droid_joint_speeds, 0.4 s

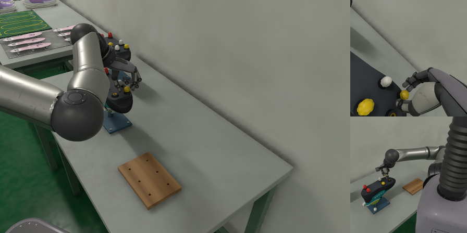R joints 162 99 20 134 49 91 -100, 404 -324 184, 0 1 -100, 75 -67 -1, 25, tips 12 21 104, 20 58 106, 5 59 105, -9 34 55. Torso joints 777. Base. Camera -194 -743 619, 73 31 -61, 40 -92 2

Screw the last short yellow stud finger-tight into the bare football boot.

[-0.40, 0.35, 0.58, -0.10, 0.38, -0.54, -1.41, 0.83, 0.000, 0.012, 0.003, 0.000, -0.018, 0.000, 0.000, -0.015, 0.000, 0.000, 0.000, 0.000, 0.002, 0.000, 0.000, 0.000]
